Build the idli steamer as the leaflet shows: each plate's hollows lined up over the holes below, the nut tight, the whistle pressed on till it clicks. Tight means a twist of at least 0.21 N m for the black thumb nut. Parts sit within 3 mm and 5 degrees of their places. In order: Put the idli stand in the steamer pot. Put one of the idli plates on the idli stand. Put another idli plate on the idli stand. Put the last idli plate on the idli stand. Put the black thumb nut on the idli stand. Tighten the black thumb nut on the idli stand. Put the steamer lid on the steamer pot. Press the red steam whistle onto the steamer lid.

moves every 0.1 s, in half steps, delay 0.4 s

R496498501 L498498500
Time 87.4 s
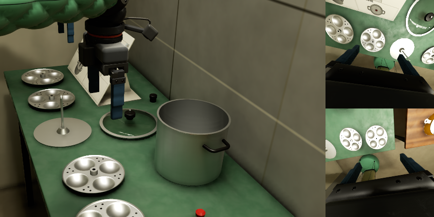C528 R476588412502600501546500411110e413526303 L417608584498600499545500411110e311608626

hold
Re512492512 Le506500497
Re512486512 L496498501e502496498
Re514482512 Le500494498
Re516478512 Le500492498
R498498498e518474512 L498498500e500486498
Re518472512 Le498484498
Re518470512 L498500498e498484498
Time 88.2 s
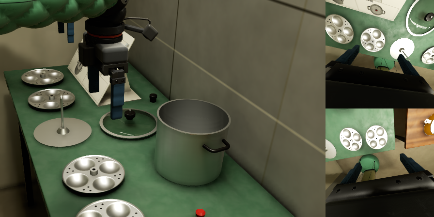C528 R476588413502600501546500411110e414525303 L417608584498600499545500411110e311607626

R496498501e518468512 Le498482498
Re520466513 Le498480498
Re520464513 Le496480499
Re520466513 Le498480498
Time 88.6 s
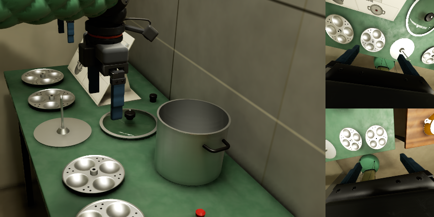C528 R476589412502600501546500411110e415521303 L417608584498600499545500411110e309603626

Re520466513 Le498478498
Re520468513 Le500480498
R498496500e518470515 Le502484498
Re516472516 L498496500e502486498
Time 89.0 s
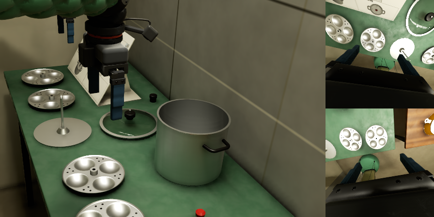C528 R476589412502600501546500411110e417514302 L417608584498600499545500411110e307598626

Re516478514 Le504490497
R496494499e516482514 Le504492497
Re514484514 L496496499
hold
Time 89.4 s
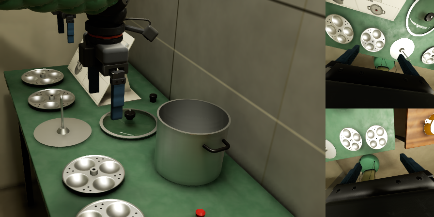C528 R476589413502600501546500411110e419508303 L417608584498600499545500411110e305593626

L498496500
hold
hold
hold
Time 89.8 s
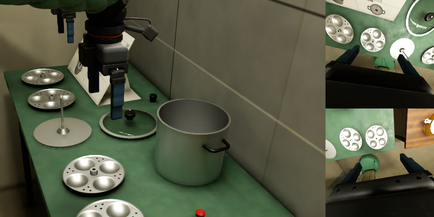C528 R476588412502600501546500411110e420505303 L417608584498600499545500411110e304590626

R496496501
L494496499
R494496499 L492498499 B502499500
R490496499 L492498499 B503499500
R490498499 L492498499 B504498500
R486498498 L486498500 B505498500
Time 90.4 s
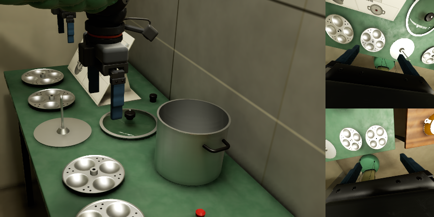C528 R476588412502600501546500411110e420505303 L417608584498600499545500411110e304590626

R483496496 L484496498 B506498500
R480494499 L480496499 B508497500
R478496499 L478498499 B509496500
R479498497 L479498497 B509496500
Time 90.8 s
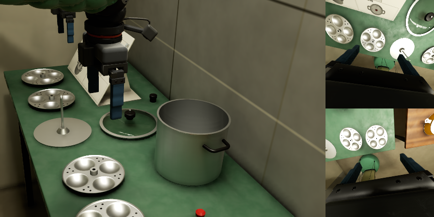C528 R476588413502600501546500411110e421505302 L417608584498600499545500411110e304590626

R477496495 L477498497 B510496500
R473496496 L473496498 B511495500
R469496496 L469496496 B512495500
R471498496 L471498496 B512495500
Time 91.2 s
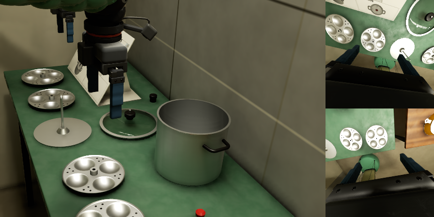C528 R475588413502600501547500411110e423506301 L417608584498600499545500411110e304590627

R467498497 L469498498 B513494500
R467498497 L467496497 B514494500
R467496497 L467496495 B514494500
R465496495 L465498497 B515494500
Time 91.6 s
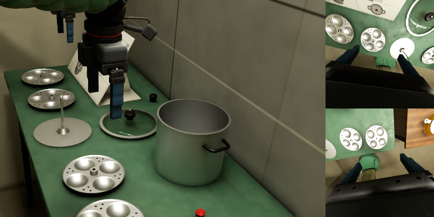C528 R476588412502600501547500411110e427507299 L417608584498600499545500411110e305590628

R465498495 L465498497 B515494500
R463496495 L463498495 B516493500
R465496495 L465498497 B516493500
R465498495 L467498495 B515494500
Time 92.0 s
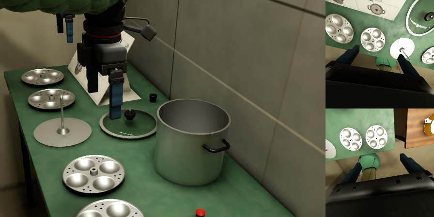C528 R475588413502600501546500411110e431508297 L417608584498600499545500411110e305589630

R465498495 L465498495 B515494500
R461496496 L461496498 B516493500
R467498497 L467496497 B515494500
R467498495 L469498496 B514494500
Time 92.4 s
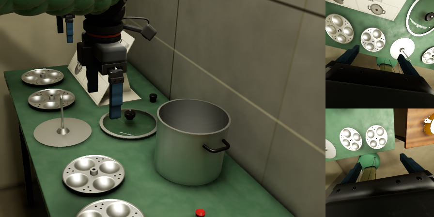C528 R475588412502600501546500411110e436510295 L417608584498600499545500411110e305588631

R467496495 L467498497 B514494500
R467496495 L465498497 B514494500
R469498496 L469498494 B513494500
R469498496 L471498496 B513494500
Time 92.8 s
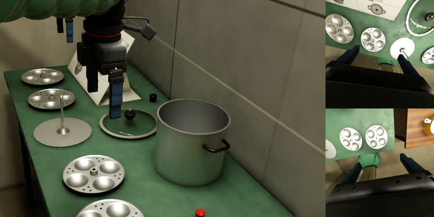C528 R475588412502600501547500411110e442511294 L417608584498600499545500411110e305587632

R473498496 L473496496 B512495500
R475498496 L473498496 B511496500
R475498498 L475498498 B510496500
R475496498 L478496499 B510496500
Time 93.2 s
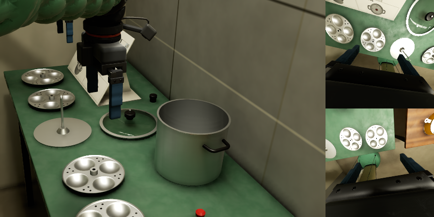C528 R475588412502600501546500411110e446513292 L417608584498600499545500411110e305585632

R479496497 L479496497 B509496500
R483498496 L483498496 B507497500
R485498496 L486498498 B506497500
R485498496 L486498498 B505498500
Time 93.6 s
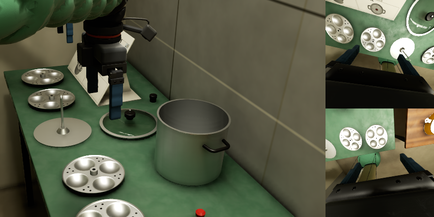C528 R475588412502600501546500411110e450514291 L417608584498600499545500411110e305584633

R490498497 L488498498 B504498500
R492498499 L492498499 B503499499
hold
hold
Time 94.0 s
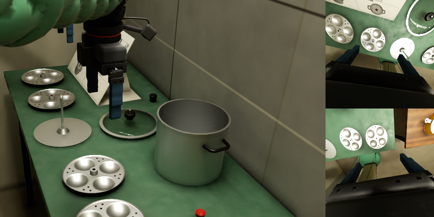C528 R475588412502600501546500411110e453515290 L417608584498600499545500411110e305583633

L496496499
hold
hold
hold
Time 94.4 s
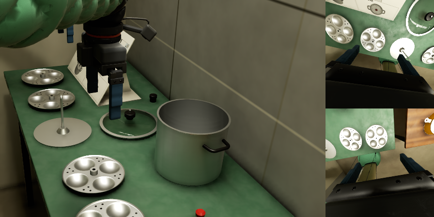C528 R475588412502600501546500411110e454515290 L417608584498600499545500411110e305582633

L501500492500500500460
L501502482500500500460
L501506467500500500460
L503510453500500500460
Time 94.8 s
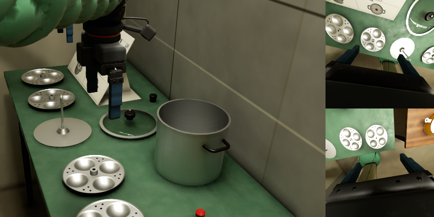C528 R475588412502600501546500411110e454515290 L417608584498600499545500411110e305582633

L507516436500500500468
L511520424
L512524415
L511526409
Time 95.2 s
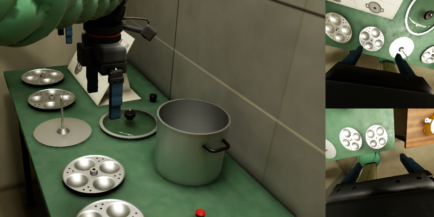C528 R475588412502600501546500411110e454515290 L417609580498600499545500411082e307584633

L509524412
L510522414e584532492
L509524412e588516491
L510526414e589504489
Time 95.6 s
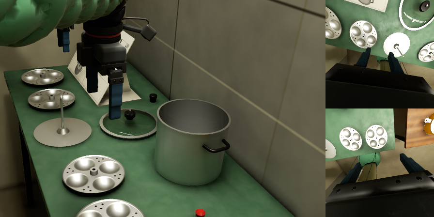C528 R475588412502600501546500411110e454515290 L420614564498600499545500411050e320589633

L509534424e575514489
L505540441
L502546461
L499546478
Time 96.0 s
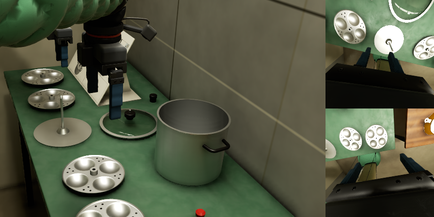C528 R475588412502600501546500411110e454515290 L422620545498600499545500411050e338595632

L498532488500500498500
L499520492
L499508496
hold
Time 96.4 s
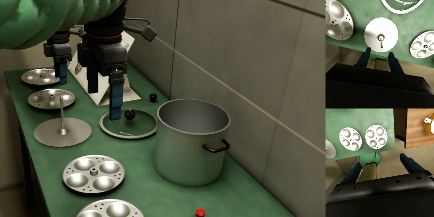C528 R475589412502600501546500411110e454515290 L424629531498600499545501411050e351600629

hold
hold
hold
hold
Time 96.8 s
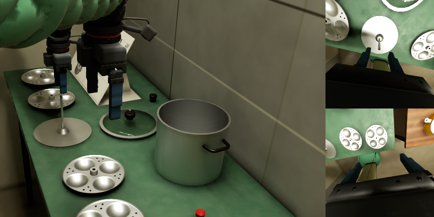C528 R475588412502600501546500411110e454515290 L425634529498600499545500411050e352604628

L496496503
L494496503
hold
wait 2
L498504500500500500480
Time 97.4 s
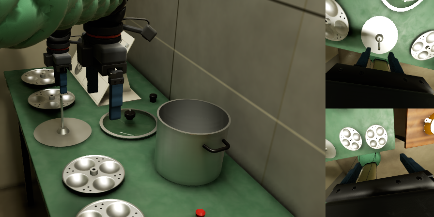C528 R475588412502600501546500411110e454515290 L425634529498600499545500411050e351604628

L498512500
L496524503
L496534503
L496540503
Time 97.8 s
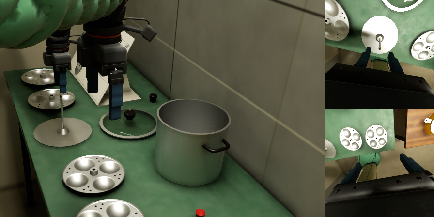C528 R475588412502600501546500411110e454515290 L424634530498600499545500411050e351603628

L498544502
L498542502
L498538500
L496528501
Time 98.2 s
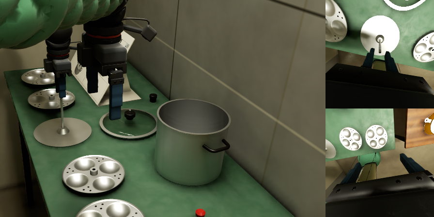C528 R475588412502600501546500411110e454515290 L424641530498600499545500411030e349606628

L496516501
L498506500
hold
hold
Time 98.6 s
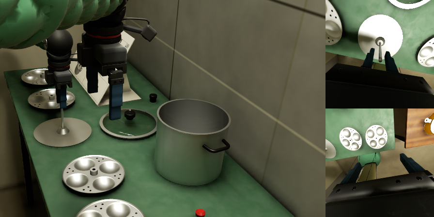C528 R475588412502600501546500411110e454515290 L424649530498600499545500411030e347610627

L496498501498500500470
hold
hold
hold
hold
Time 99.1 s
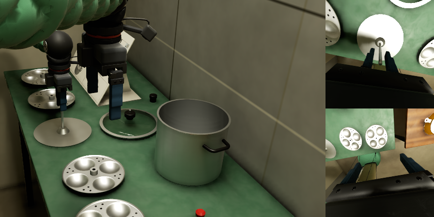C528 R475588412502600501546500411110e454515290 L424652530498600499545500411030e346612627

hold
hold
hold
L498490500
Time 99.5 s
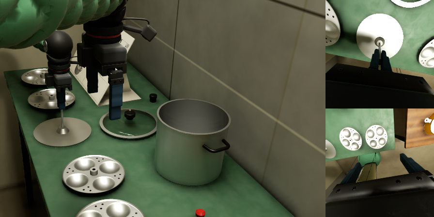C528 R475588412502600501546500411110e454515290 L424652530498600499545500411008e346611627

L498482500
L498468500
L498452500
L500432498
L504422497
L518420495
L533422491
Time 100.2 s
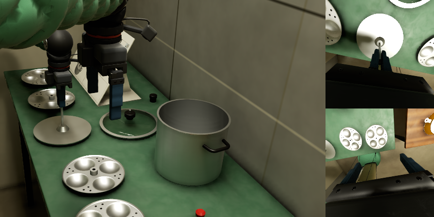C528 R475588412502600501546500411110e454515290 L424649530498600499545500411008e346610627

L548426483
L554430480e581470484
L559430477
L558430479
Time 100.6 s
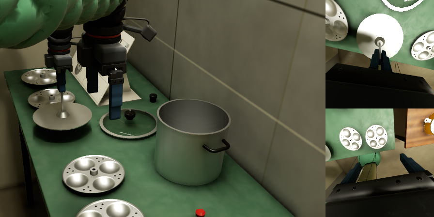C528 R475588412502600501546500411110e454515290 L426633530498600498545500411008e352604628

L556432480
L556434480e569466478
L559440477e564438483
L561448475e560412483
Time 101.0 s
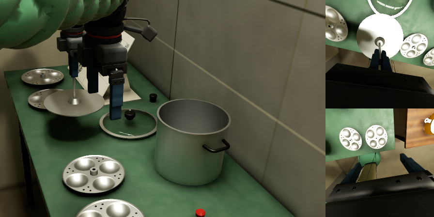C528 R475589412502600501546500411110e454515290 L436620526497600499545500411008e369598625

L567458474e556402482
L573466475e555408476
L577478475e560446467
L579488472e567482458
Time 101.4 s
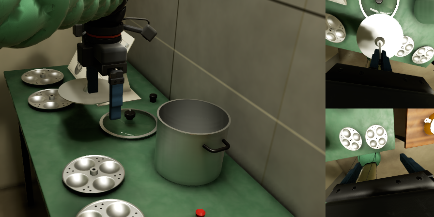C528 R475588412502600501546500411110e454515290 L451605521498600498545500411008e385588620

L581494474e568498454
L581496476e564498454
L579498474
L580496470
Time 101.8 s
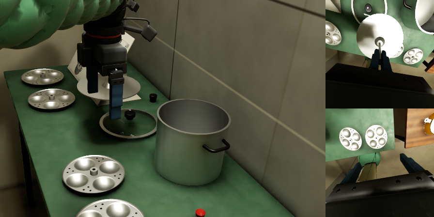C528 R475588412502600501546500411110e454515290 L468599515498600499545500411008e397570615

L580494470
L583494472
L583494472
L581496472
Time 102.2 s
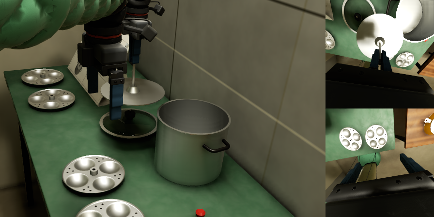C528 R475589412502600501546500411110e454515290 L487599509498600499545500411008e410568606

L579496472
L579496472
L575496475
L567498476
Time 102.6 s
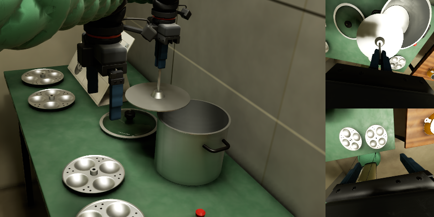C528 R475588412502600501546500411110e454515290 L506599502498600499545500411008e423567594

L544510483
L521522493
L504522501
L496514503
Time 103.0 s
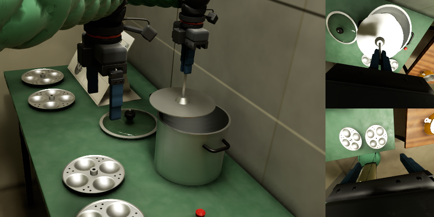C528 R475589412502600501546500411110e454514291 L523599496498600499545500411008e434566582

hold
hold
L498494500
hold
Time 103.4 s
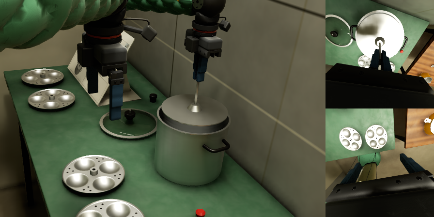C528 R475588412502600501546500411110e454514291 L530603493498600499545500411008e437568577

hold
L496500503
L496506501
L498516500
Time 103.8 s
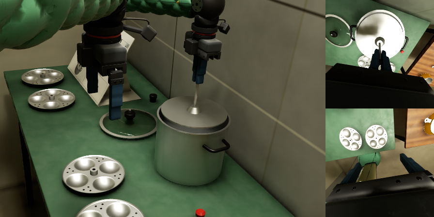C528 R475588412502600501546500411110e454514290 L530604493498600499545500411008e437568577

L498524498
L496534499
L496542501
L496548503
